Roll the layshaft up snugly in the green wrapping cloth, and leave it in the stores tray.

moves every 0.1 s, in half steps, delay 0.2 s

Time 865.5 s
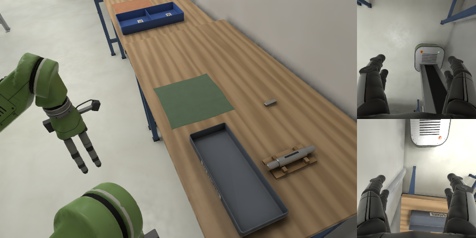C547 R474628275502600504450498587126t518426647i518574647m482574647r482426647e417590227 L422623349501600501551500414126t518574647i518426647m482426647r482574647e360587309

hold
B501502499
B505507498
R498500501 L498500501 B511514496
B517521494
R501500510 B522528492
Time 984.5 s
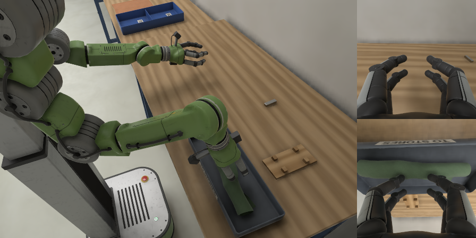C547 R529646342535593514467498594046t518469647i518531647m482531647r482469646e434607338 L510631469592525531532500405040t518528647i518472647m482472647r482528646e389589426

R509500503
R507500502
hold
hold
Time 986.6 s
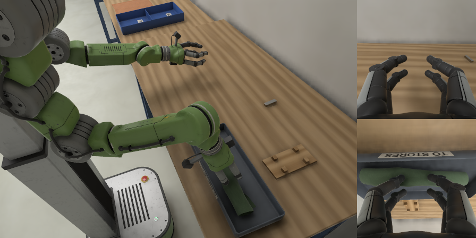C547 R525648341535593514467498594046t518469647i518531647m482531647r482469646e429607339 L510631469592525531532500405040t518528647i518472647m482472647r482528646e389589426

R512496505t500501500
R512494505
R511496503
R511496503
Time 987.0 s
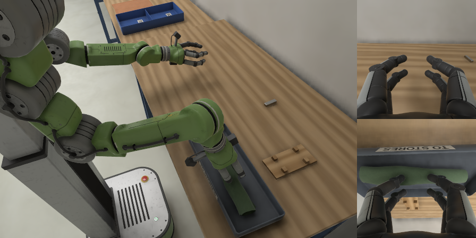C547 R527647342535593514467498594046t518469647i518531647m482531647r482469646e432607338 L510631469592525531532500405040t518528647i518472647m482472647r482528646e389589426

R512496505
R512498505
R509498503
R509500503
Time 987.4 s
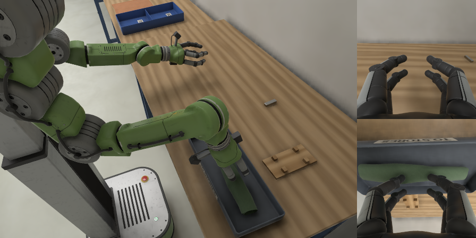C547 R531646343535593514467498594046t518469647i518531647m482531647r482469646e435607338 L510631469592525531532500405040t518528647i518472647m482472647r482528646e389589426

R512500505t501499499
R514500506
R514500506
R512500505
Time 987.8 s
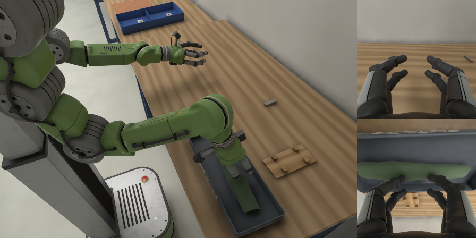C547 R533646344535593514467498594046t519469646i518531647m482531647r482469646e438607338 L510631469592525531532500405040t518528647i518472647m482472647r482528646e389589426

Rt499500501
hold
hold
Ri500501500
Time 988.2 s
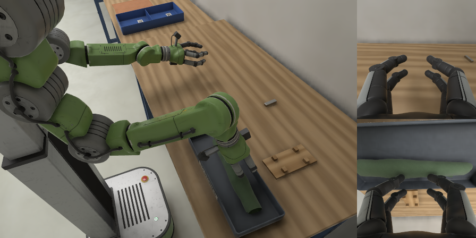C547 R535646344535593514467498594046t519468647i518531647m482531647r482469646e440607338 L510631469592525531532500405040t518528647i518472647m482472647r482528646e389589426

hold
hold
hold
hold
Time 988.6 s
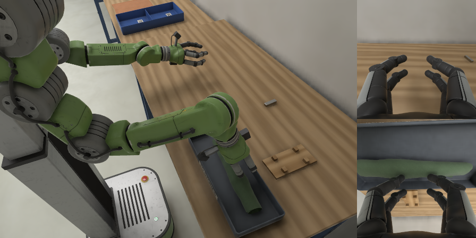C547 R535646344535593514467498594046t518468647i518531646m482531647r482469646e440607338 L510631469592525531532500405040t518528647i518472647m482472647r482528646e389589426

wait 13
Ri500502501
hold
hold
hold
Ri500501500
hold
R498494501
R498486501
R495482497
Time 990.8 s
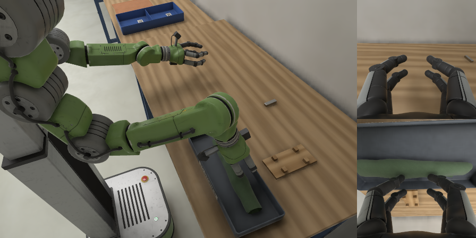C547 R535646344535593514467498594047t518468647i518531647m482531647r482469646e440607338 L510631469592525531532500405040t518528647i518472647m482472647r482528646e389589426

R489482497i500499500
R484488495
R479492492
R476500491
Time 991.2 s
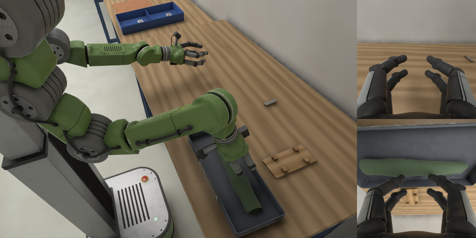C547 R534643344535593514467498594047t518469647i518532647m482531647r482469646e439606338 L510631469592525531532500405040t518528647i518472647m482472647r482528646e389589426

R481504493
R486506496
hold
hold
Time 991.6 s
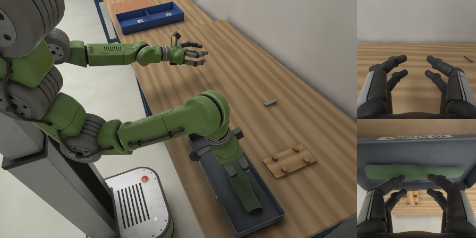C547 R529643342535593514467498594047t518469647i518531647m482531647r482469646e435606338 L510631469592525531532500405040t518528647i518472647m482472647r482528646e389589426

hold
R500498500
hold
hold
R500500500
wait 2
R500506500
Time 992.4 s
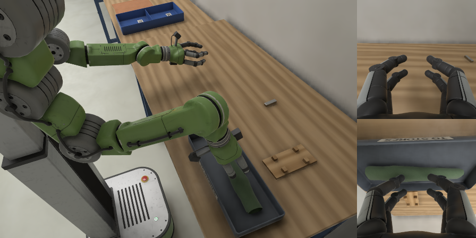C547 R530643342535593514467498594047t518469647i518531647m482531647r482469646e435606338 L510631469592525531532500405040t518528647i518472647m482472647r482528646e389589426

R501512502
R501518502
R500520500
R500520500
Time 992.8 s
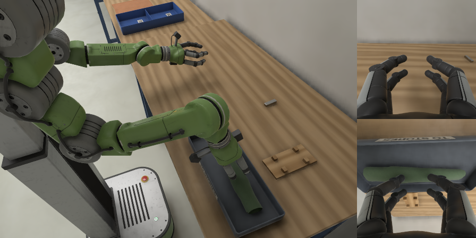C547 R530646343535593514467498594047t518469647i518531647m482531647r482469646e435607338 L510631469592525531532500405040t518528647i518472647m482472647r482528646e389589426

R501514502
R505506503
R508498504
R511494503t500501500
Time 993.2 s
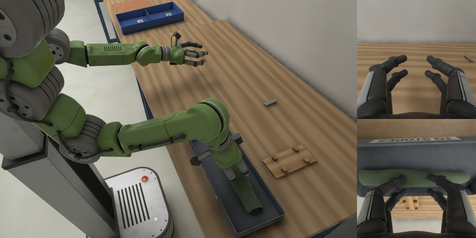C547 R530649343535593514467498594047t518469647i518531647m482531647r482469646e434607338 L510631469592525531532500405040t518528647i518472647m482472647r482528646e389589426

R511494503
R511494503
R512496505
R512496505
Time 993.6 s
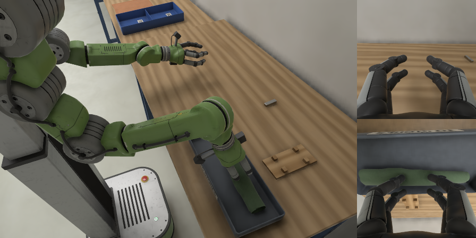C547 R533648343535593514467498594046t518469647i518531647m482531647r482469646e437607338 L510631469592525531532500405040t518528647i518472647m482472647r482528646e389589426

R512496505
R512498505
R513498507
R513498507i500501500
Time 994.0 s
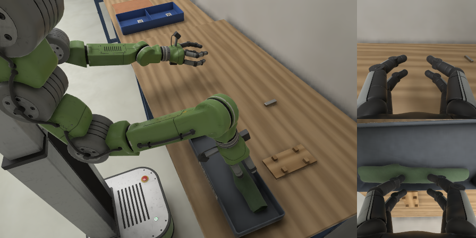C547 R536647344535593514467498594045t518469647i518530646m482531647r482469646e439607338 L510631469592525531532500405040t518528647i518472647m482472647r482528646e389589426

R513498507
R512500505
R514500506t501500499
R514502506
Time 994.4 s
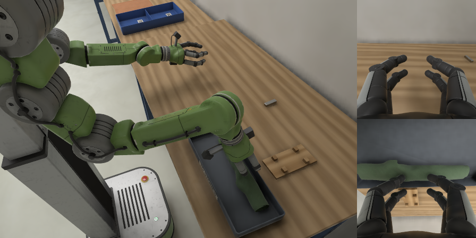C547 R538646346535593514467498594045t518469647i518530646m482531647r482469646e442607338 L510631469592525531532500405040t518528647i518472647m482472647r482528646e389589426

R512502505t500499500
R505502503i500502501
hold
hold
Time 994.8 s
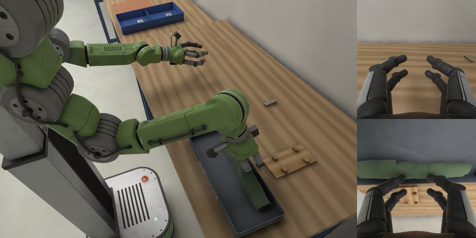C547 R541646347535593514467498594045t519469646i518530646m482531647r482469646e446607338 L510631469592525531532500405040t518528647i518472647m482472647r482528646e389589426

R498498501
R498492501
R498480501i500502501
R496470501i500501500
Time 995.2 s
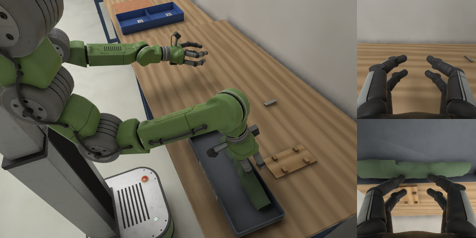C547 R541646347535593514467498594047t518469646i518531647m482531647r482469646e446607338 L510631469592525531532500405040t518528647i518472647m482472647r482528646e389589426

R496466499i500499500
R497468499t500501500
R495468497
R495466497
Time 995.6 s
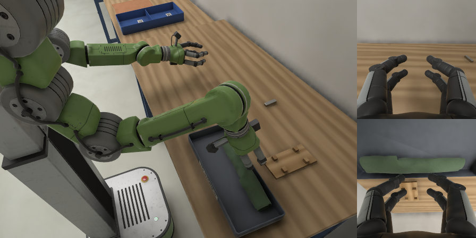C547 R541640347535592514467498594047t518469647i518532647m482531647r482469646e446606338 L510631469592525531532500405040t518528647i518472647m482472647r482528646e389589426

R492468496
R490470495
R491478497
R493482498
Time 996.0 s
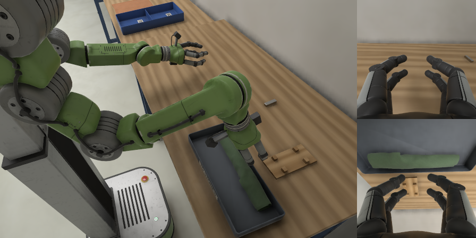C547 R540633346535592514467498594046t518469647i518531647m482531647r482469646e448604338 L510631469592525531532500405040t518528647i518472647m482472647r482528646e389589426

hold
R497496499
hold
hold
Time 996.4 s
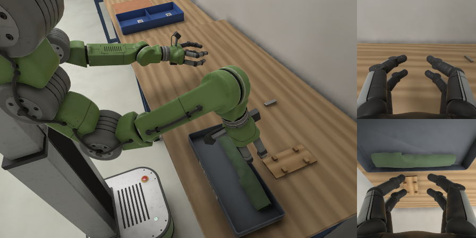C547 R539631346535593514467498594046t518469647i518531647m482531647r482469646e448604338 L510631469592525531532500405040t518528647i518472647m482472647r482528646e389589426

R493498498t500497500i500502500m500502500r500497500
R486496496t500491500i500508500m500508500r500491500
R474492491t500487500i500513500m500513500r500486500
R463490489t500484500i500517500m500517500r500483500
R456492487t500483500i500518500m500518500r500482500
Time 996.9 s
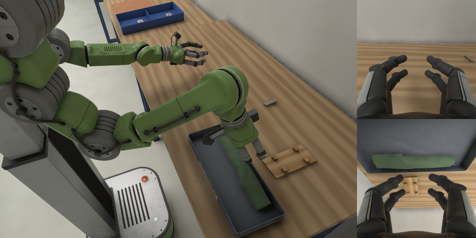C547 R537630345535593514467498594061t518461647i518538647m482538647r482462647e446604338 L510631469592525531532500405040t518528647i518472647m482472647r482528646e389589426

R456494487t500483500i500518499m500518499r500482500
R458494486t500483500i500518499m500518499r500482500
R458494488t500482500i500518500m500518500r500483500
R457496489t500491501i500513500m500513500r500487500
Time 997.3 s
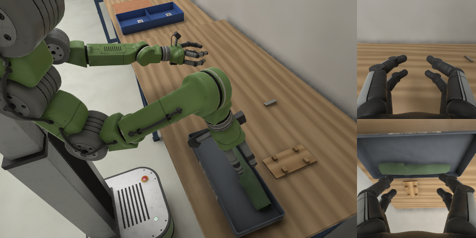C547 R529629342535592514467498594101t518441647i518558647m482558647r482442647e439604338 L510631469592525531532500405040t518528647i518472647m482472647r482528646e389589426

R457496489t500493500
R457496489r500498500
R457496489t500499499
R455496489
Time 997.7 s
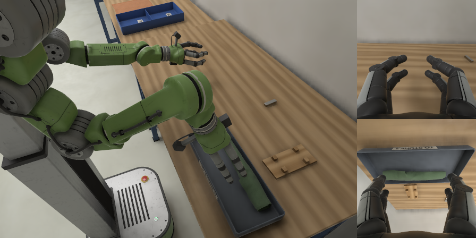C547 R520628340535592514467498594126t518426647i518574647m482574647r482425647e431603339 L510631469592525531532500405040t518528647i518472647m482472647r482528646e389589426

R457498489
R468500491
R480502496
hold
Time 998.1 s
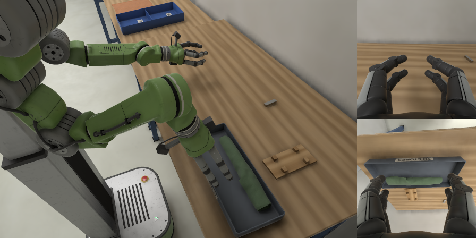C547 R511627338535592514467498594126t518427647i518574647m482574647r482426647e422602341 L510631469592525531532500405040t518528647i518472647m482472647r482528646e389589426

hold
hold
hold
hold
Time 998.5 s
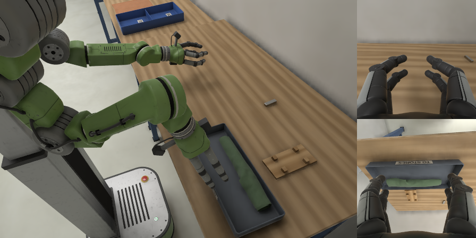C547 R509627338535593514467498594126t518427646i518574647m482574647r482426647e420602341 L510631469592525531532500405040t518528647i518472647m482472647r482528646e389589426

hold
R497500499e508516499
Re512524498
Lm500499500
R498494501 L497496499t500506500i500494500m500494500r500506501e503488501
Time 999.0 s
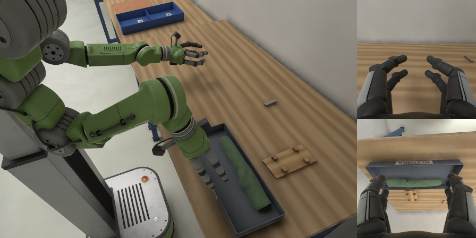C547 R509628337535593514467498594126t518427646i518574647m482574647r482426647e421603341 L510631469592525531532500405040t518528647i518472647m482472647r482528646e389590426

R496494499e508508498 L495496497t500511500i500489500m500488500r500512501
R494488500 L491492497t500515500i500484500m500484500r500516500e493488498
R489484499e506504500 L490488495t500517500i500482500m500482500r500518500
R489478497 L489478493t500517500i500482500m500482500r500518500
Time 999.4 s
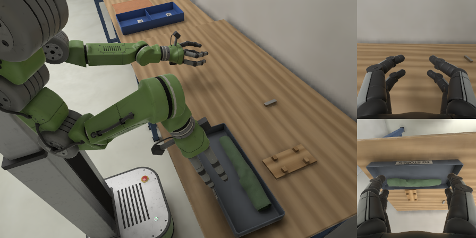C547 R509627337535593514467498594126t518426646i518574647m482574647r482426647e422605341 L509631468592525531532500405056t518536647i518465647m482464647r482535647e388589426

R487480498 L487482492t500517500i500482500m500482500r500518500e482490497
R487476500e499490503 L487478492t500518499i500482499m500482499r500518499e484484497
R487480500e501496502 L487482492t500517499i500482499m500482499r500518499e484488497
R487480500 L489484493t500510500m500487499r500513499
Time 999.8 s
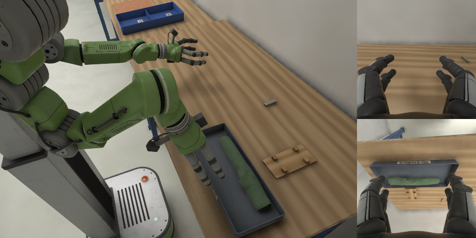C547 R506621337535592514467498594126t518426646i518574647m482574647r482426647e421604342 L507626467592525531532500405107t518562647i518439647m482439647r482561647e385586425

R487478498 L489480493t500507500i500493500r500507500
R485478499 L487482493t500502500
R485478499 L487482492
R485480500e501494502 L488482489
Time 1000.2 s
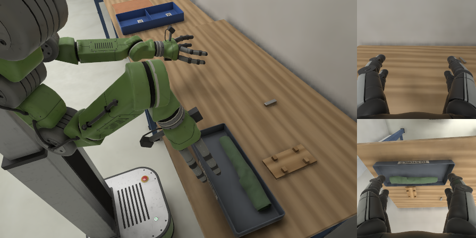C547 R504618337535592514467498594126t518426646i518574647m482574647r482426647e421603342 L505623465592525531532500405126t518574647i518426646m482426646r482574646e382586424

R487480498e503496501 L489484491e482500497
R489484497e501494502 L490486495
R493488498e501494502 L492490496
R496496501e502498499 L497494497
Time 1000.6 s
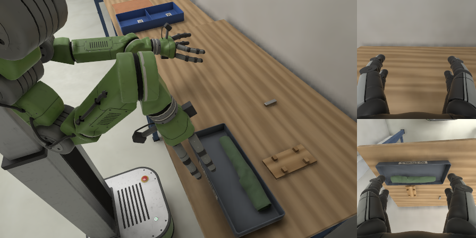C547 R501613337535592514467498594126t518426646i518574647m482574647r482426647e420601342 L502619463592525531532500405126t518574647i518426647m482426646r482574647e377585424

R498498501
hold
hold
hold
hold
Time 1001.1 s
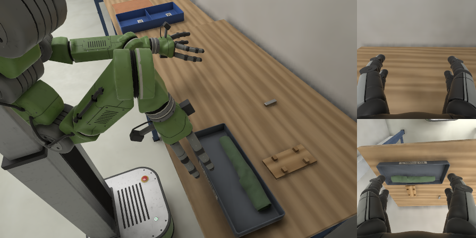C547 R500612337535593514467498594126t518426646i518574647m482574647r482426647e420601342 L501618463592525531532500405126t518574647i518426647m482426646r482574647e377586424

hold
hold
R500502500
hold
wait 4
